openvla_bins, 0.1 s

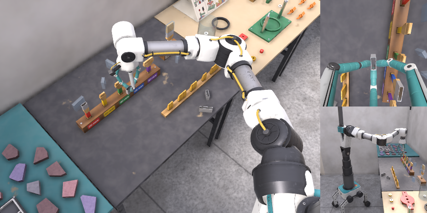R -124 -82 1249, -1 55 84, -33 -79 51, 10, tips 0 -13 199, 10 6 199, -9 5 199. Base. Camera 1188, 0 -54 -84

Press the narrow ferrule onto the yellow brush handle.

108 128 128 128 129 131 0 128 128 128 128 128 128 128 128 128 128 128 128
